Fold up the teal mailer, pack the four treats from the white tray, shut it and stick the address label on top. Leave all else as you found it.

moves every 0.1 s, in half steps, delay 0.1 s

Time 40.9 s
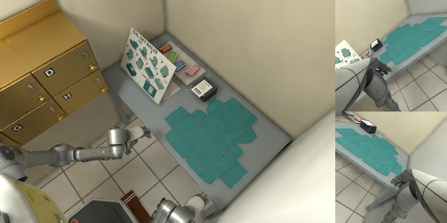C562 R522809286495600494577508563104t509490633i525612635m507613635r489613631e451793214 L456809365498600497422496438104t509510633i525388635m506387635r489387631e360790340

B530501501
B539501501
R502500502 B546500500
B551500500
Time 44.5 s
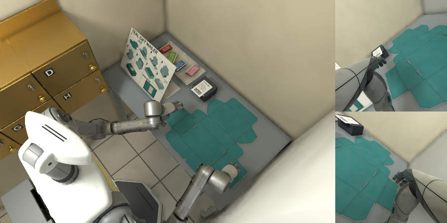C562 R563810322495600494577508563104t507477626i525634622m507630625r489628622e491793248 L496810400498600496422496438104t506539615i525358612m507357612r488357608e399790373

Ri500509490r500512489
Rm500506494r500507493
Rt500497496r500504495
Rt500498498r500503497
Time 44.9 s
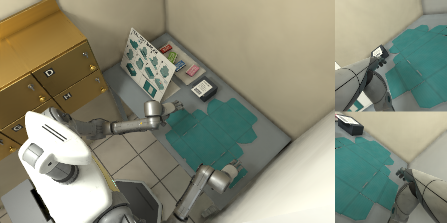C562 R563810322495600494577508563104t506462616i525643612m507642613r488642610e491793248 L496810400498600496422496438104t506539615i525358612m507357612r488357608e399790373

Rt500499498
Ri500498502m500499502r500499501 L500500500
R505500507t500502501i500494505m500495505r500495505 L513512510497504504500
R514504514498500502500t501507505i500491508m500492508r500492508 L527526522495506507500
R520504519t501508508i500490509m500490509r500490509 L534534529493508507500
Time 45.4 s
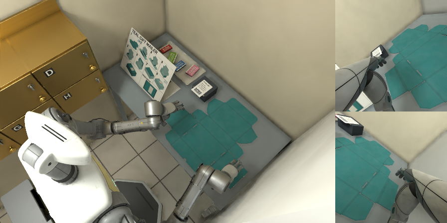C562 R564810323494600494577508563104t506462616i525638616m507639616r489640612e493792250 L498812401495600495421494439104t506539615i525358612m507357612r488357608e403789376

R522504517498498502500t501511509i500490509m500489509r500489509 L536534529493508507500
R520502517498498502500t501511506i500489508m500489508r500489508 L532534529495506505500
R518502515t501511505i500489508m500489508r500489508 L529534526495504503500
R518502517500500502500i500489507m500489507r500489507 L522536527498504502500
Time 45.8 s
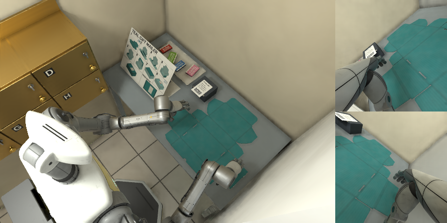C562 R569811327492599492576511564104t507475625i525625627m507625628r489626623e498790254 L506820408489599491418486444104t506539615i525358612m507357612r488357608e410785380

R518504517497498504500i500489506m500489506r500489507 L518540531
R520504517t500502500i500489505m500489504r500490504 L511542524
R520504517t500504502i500489503m500489502r500490502 L502542512
R518502519500500502500t501507504i500490501m500490500r500490500 L498536502
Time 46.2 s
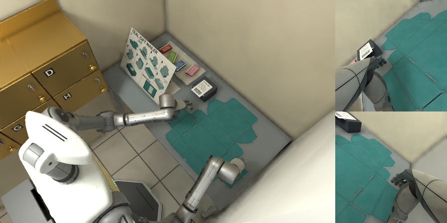C562 R573813330491599490575513564104t508482629i525611635m506611635r489612631e503788258 L510829413488599490418484445104t506539615i525358612m507357612r488357608e412784381

R518504517498500502500t501509504i500491500m500490500r500489500 L496526497
R520504517498500502500t501510503i500492500m500490500r500489500 L496514497500500500500
R520504517498498502500t502510501i500491500m500489500r500489500
R529508524498498502500t501509501i500490500m500489500r500490500
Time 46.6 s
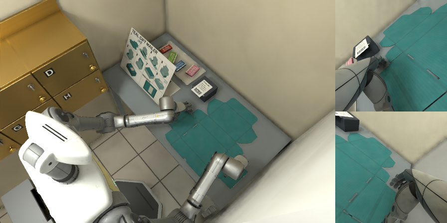C562 R578814334488599489575516564088t509494634i525598636m506597635r489597631e508785262 L509834413488599490418484445104t506539615i525358612m507357612r488357608e412784380

R538516529498498502500t501509500i500490500m500489500r500490500
R550534531498500502500t502509500i500495500m500495500r500495500
R556554530t502510500i500496500m500496500r500495500
R538560517500500500500t502510500i500496500
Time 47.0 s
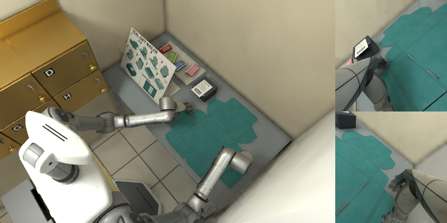C562 R587820341486598486574520564065t511506634i525588636m506586635r489587631e516779270 L509834413488599490418485445104t506539615i525358612m507357612r488357608e412784380

R514556502t502510500m500498500
R499536496t500506500i500495500m500497500
Rt500499500i500499500m500499500
Rt500501500
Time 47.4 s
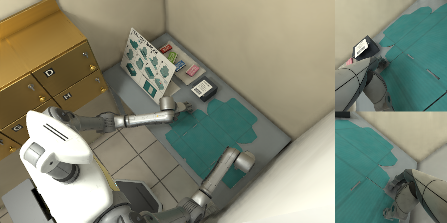C562 R591830342486598486574520565051t513516634i525582636m506583635r489584631e516779271 L509834413488599490418484445104t506539615i525358612m507357612r488357608e412784380

Rt500502500m500501500
hold
hold
R498498498t500501500 L496500497
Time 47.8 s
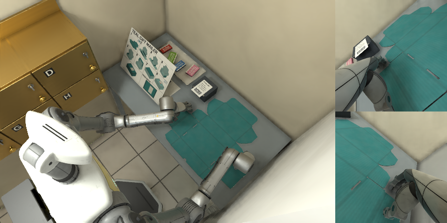C562 R591831342486598486574519565050t513517634i525583636m506584635r489584631e516779270 L509834413488599490418484445104t506539615i525358612m507357612r488357608e412784380

R496500497 L494502497
R493500493 L491504495
R486500488 L485502490
R478500483 L480502483
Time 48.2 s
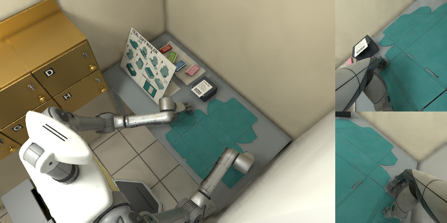C562 R590831341486598486574519565050t513518634i525583636m506584635r489584631e514780269 L508835412488599490418485445104t506539615i525358612m507357612r488357608e410785379

R471502476 L473502476
R464502471 L463502473
R454504465 L456502468m500501501
R444502464 L446502466
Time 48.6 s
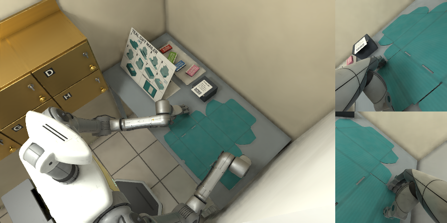C562 R584831336487598487574519565050t513518634i525584636m506584635r489584631e508785262 L502835407489599490418485445104t506539615i525357611m507356611r488357608e403789375

R434502465 L438502467i500501501
R429502470 L431502472498502502500i500502501
R426502482498502502500 L428502482m500502502
R422502491 L424502494
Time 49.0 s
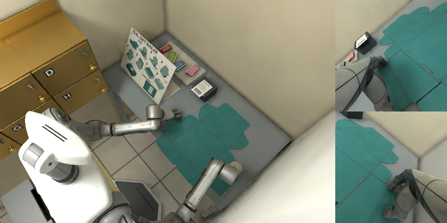C562 R570831329487598487574518564050t513518634i525584636m506584635r489584631e496791255 L489835401489599490417486446104t506539615i525357611m507356612r488357608e389792371

R423502500 L425504502
R427504502 L429504504
R435504501500500502500i501501499 L437504503499502504500
R446502499 L445502501m499503501
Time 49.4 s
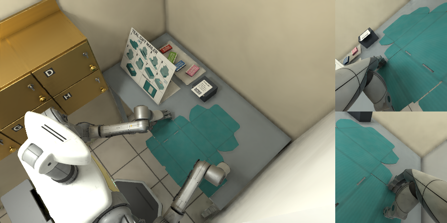C562 R554831329487598487575518564050t513518634i524584635m506584635r489584631e484794252 L474835401490599491417486446104t506539615i525357611m507356612r488357608e375791369

R452502495 L452502497
R462502495 L464504495m499503501
Ri500500501 L482502498
L494502499i500501501
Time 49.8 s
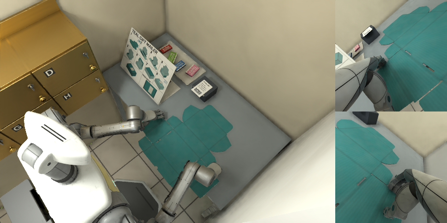C562 R545832328487598487575518564050t513518634i525584635m506584635r489584631e478796251 L465836401489599491417486447104t506539615i525358611m506357612r488357608e368791368

hold
L498502500498500502500
hold
hold
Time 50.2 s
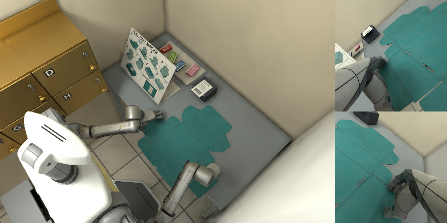C562 R545831328487598487575519564050t513518634i525583635m506584635r489584631e478796251 L465835401489599491417486447104t506539615i525358612m506358612r488357608e368791368

R523468507495500503500e563488497 L507474481503504496500
R550440521493498507500e619472498 L514452459506508489500m500501502
R562444547493498509500e620464535 L507464434506512485500m500499500
R561464569493498509500 L492490412504514486500i500499500
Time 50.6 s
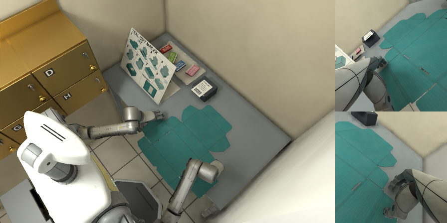C562 R552824332484597483574523564050t513518634i525584636m506584635r489584631e496791253 L467829395495600494414493450104t506539615i525358612m506359613r488357608e365791364

R555476584493500507500 L481504405502516486500m501499499
R551484588495500505500e580448576 L477508406502516486500
R551488588495500505500e581440574 L477510404500514486500
R553488586495500505500 L481510403500514486500
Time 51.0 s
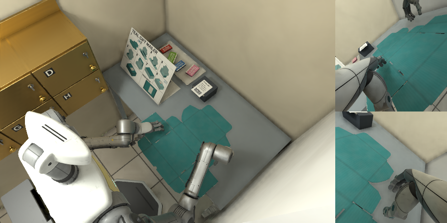C562 R564820350477595478572532562050t513518634i525584636m506584635r489584631e514780271 L464830375505600497408503460104t506539615i525357612m507358613r488357608e353791350

R553490588495500505500e560426589 L481510403500516486500
R551492586495500503500e558416589 L481510405500514486500
R549508581497500504500e539412598 L482516409500510488500
R538528576497500504500e520406606 L486526413501506490500
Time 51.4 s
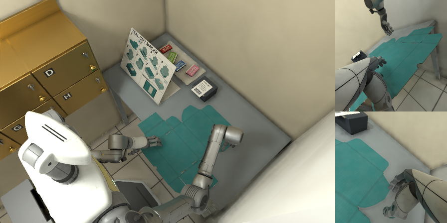C562 R575819369472592473569539560050t513518634i525584636m506584635r489584631e525762293 L461833354514599496406513470104t506539615i525357612m507358612r488357608e344787335

R521540551e507428580 L495534433501500496500
R509540525e493458552 L503536452498494500500
R503528506 L504524474
L501508490500498500500
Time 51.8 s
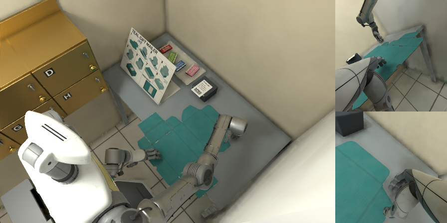C562 R579828379470591471569541560050t513518634i525584636m506584635r489584631e525750306 L460840341517598497406515469104t506539615i525357612m507358612r489357608e344786322

L498500498
hold
L498500500
L498506500500498500500
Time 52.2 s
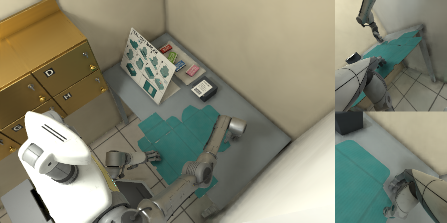C562 R580828379471592472569540560050t513518634i525584636m506584635r489584631e525751306 L460840341517598497406515468104t506539615i525357612m507358612r488357608e344786322

R498498498 L500512498
L501516496500496498500
L501516496
L501516496500496498500e506502497
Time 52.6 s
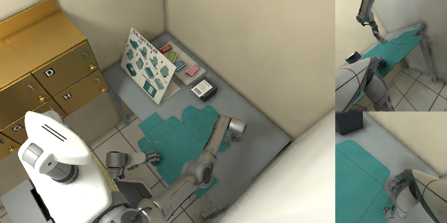C562 R580828379471592472569540560050t513518634i525584636m506584635r489584631e525751306 L461843341518598497407516466104t506539615i525357612m507357612r488357608e345786319

L501516496m499501501e506502503
L498510498500498500500e503502505
hold
hold
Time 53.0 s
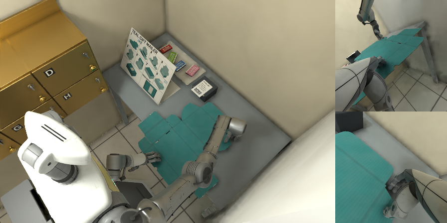C562 R580828379471592472569540560050t513518634i525584636m506584635r489584631e525751306 L461845340519598498408518465104t506539615i525357612m507356611r488357608e345785319

hold
R485496490 L500502498e505504511
R474496480502500498500 L500502498498498502500e504506517
R469496474 Lm499502502e503506519
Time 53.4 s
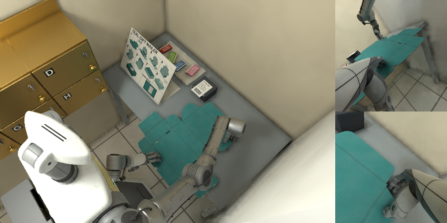C562 R577828377472592473569539560050t513518634i525584636m506584635r489584631e525757300 L461845340520598498408518464104t506539615i525357612m507356611r488357608e345786320

R471494474 L498500498499498504500e503506519
R482494483 L500500498e506504513
R491494495 L500500498498498502500m499503502e505502505
R496492499 L498500498498496502500m499503502e504502499
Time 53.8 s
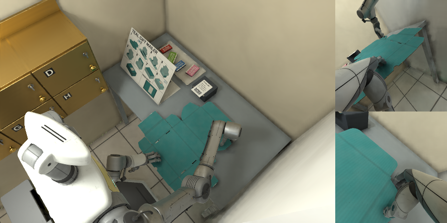C562 R573827374472592473570539561050t513518634i525584636m506584635r489584631e524762293 L461845340519598498409517463104t506539615i525357612m506357612r488357608e345786321

R496492499 L498498498e504502499
R496490497 L502482500
R497490495 L506466503
R497492495 L520468515
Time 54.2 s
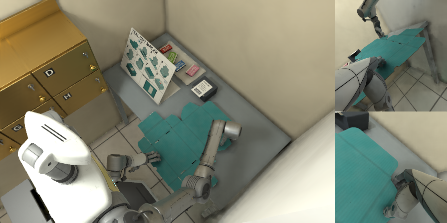C562 R573825373472592473569539561050t513518634i525584636m506584635r489584631e524762293 L462842340518598498409516462104t506539615i525357612m506359614r488357608e345786322

R498492498 L534478529m501499499
L549486539m501498499
L555492544m501498499
L551502541m500499499
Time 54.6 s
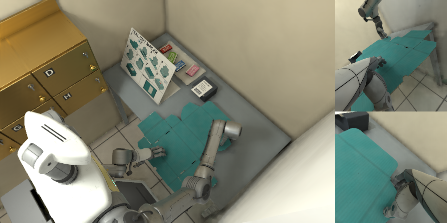C562 R573825373472592473569539561050t513518634i525584636m506584635r489584631e525762293 L472839348518598497409516462104t506539615i525357612m506357613r488357608e355791330

L542512534e543516552
L524518519e523510550
L505524507e508504531
L498526500e502500512
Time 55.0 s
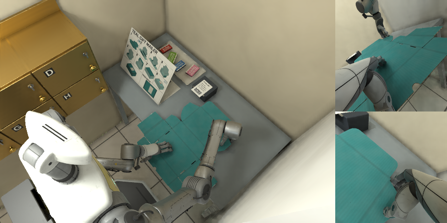C562 R573825373472592473569539561050t513518634i525585636m506584635r489584631e525763292 L478842353519598498409516462104t506539615i525357612m507356610r488357608e360793338

L498528500
Ri499498500 L498526500i500501500m500503504
Lm499505506
Lm499506506
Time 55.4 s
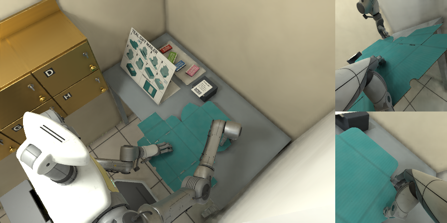C562 R573825373472592473569539561050t513518634i525585636m506584635r489584631e525762293 L478844353522598500410520462104t506539615i525356610m507353608r489355607e359793337

Ri500497500 Li500503502m499508507r500502502
Lm499509507
Li500504503m499510508
Ri500498499 Lm499511509r500502502
R500500498
Lm499512509
Lm499513509r500502501
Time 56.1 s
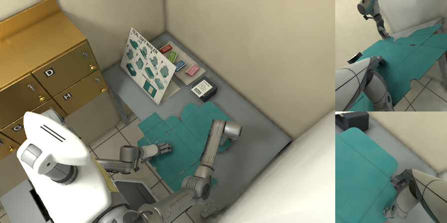C562 R573825373472592473569539561050t513518634i525584635m506584635r489584631e525762293 L478844353523597501410521462104t506539615i525357611m507353610r489356608e359793336

Lt500500499i500503503m499514509
Lm499515509
R491480493i501499501 Li500504503
R476450483502502498500 Lm499516510
R465428473 Lm499517510
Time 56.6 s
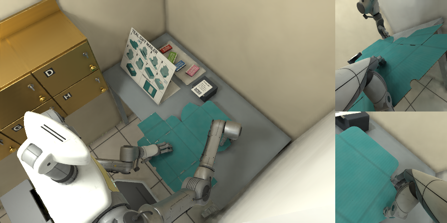C562 R571820372472593474570538560051t513518634i525587636m506584635r489584631e525765289 L478844353523597501410521462104t506540614i525358612m507354610r489357608e359793336

R458422468502502498500i500495500
R454424465503502496500i500493500 Li500503502m499518510
R448430465505502495500i499491500
R445436460507502493500i499492499 Lm498519510
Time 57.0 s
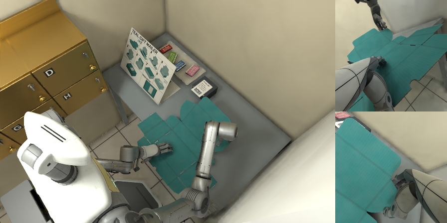C562 R562803365476595479573532560050t513518634i525585636m506584635r489584631e522772279 L478844353523597500410522462104t506540614i525358612m507354611r489357609e359793337

R441442456508504489500
R436450451510504487500e475534448 Lm498520510
R432458448512500487500 Lm498521510r501500500
R431466444512496486500 Li500502502
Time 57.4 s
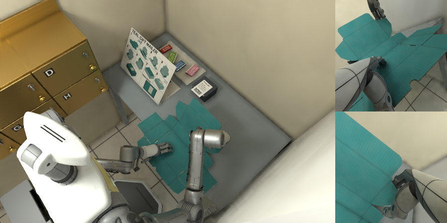C562 R549792354486598488577518561049t513518634i525582635m506584635r489584631e516780267 L478844353523597500410522463104t506540614i525358612m507354611r489357609e359793337

R429476442512494484500i500498500 Lm499522511
R427486442512496484500
R425494441512496486500i500499500 Lm499523511
R425504441512498486500 Lr499499500
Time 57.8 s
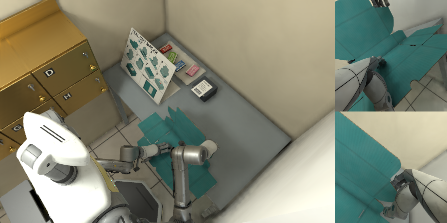C562 R534788342500600499577501564049t513518634i525583635m506584635r489584631e505787251 L478844353523597500410522463104t506540614i525358612m507354611r489357608e359793337

R425514441512500486500e436524410 Lt500499500m499524511
R429524444512500487500 Li501502501m499525511
R433536446510502487500
R434544449508502489500i500499500 Lm499526511
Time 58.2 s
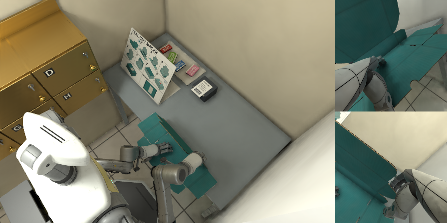C562 R519792330511599508577486563049t513518634i525583635m506584635r489584631e489792231 L479844353523597500410521462104t506540614i525358612m507355611r488356608e359793337

R436550453505502495500
R445552458502500498500e438490423 Lm499527511
R456552466500496502500e459484434 Li500501501
R472538480e476488456
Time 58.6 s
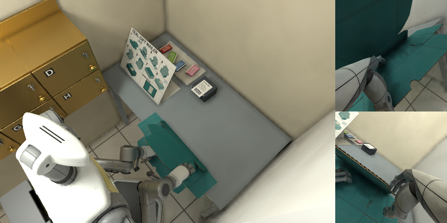C562 R507803320514598511576482563050t513518634i525583636m506584635r489584631e475790214 L479844353523597500410521462104t506540614i525358612m507355611r488356608e360793337

R489520492 Lm499527511
R498506500 Lm499527512
Lm499528512
hold
hold
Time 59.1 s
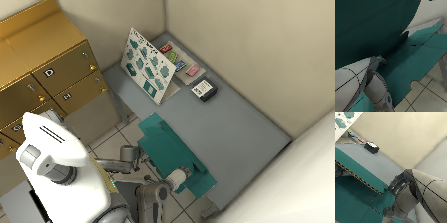C562 R506805319513599510576483563049t513518634i525583635m506584635r489584631e474789211 L479844353523597501410522463104t506540614i525358612m506356611r488356608e360793337

Ri500500499 Li501500500
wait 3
Ri500499501
Lm499528511
Lt500499501
hold
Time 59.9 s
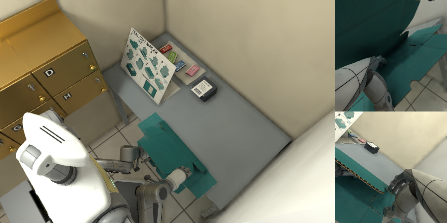C562 R506805319513599510576483563050t513518634i525584636m506584635r489584631e474789211 L479844353523597501410522463104t506539615i525358612m506356611r488356608e360793337

Li499500500
hold
Ri500501500
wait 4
Ri500499500
Li501499499
hold
R513486512500502500500
R534458529498504498500
R550442545496504501500 Lt500499500i499501501
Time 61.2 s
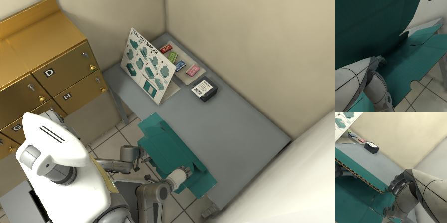C562 R508803321514599510576483562050t513518634i525584636m506584635r489584631e477791217 L479843353523597501410522463104t506539615i525357611m506356611r488356608e360793337

R561444553493502507500 Lm500528511
R567452556493500509500e583500602
R571460556490500511500e586490597
R575468559490498513500e582482594
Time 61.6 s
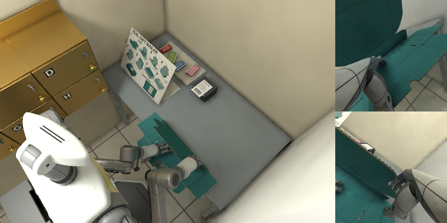C562 R522791332509599505578490562050t513518634i525584636m506584635r489584631e494791239 L479843353523597501410522463104t506540614i525358612m507357611r488356608e360793337

R576478563490498513500
R579490559490498511500
R582502552493498509500
R579510525497502508500 L492512497492498511500
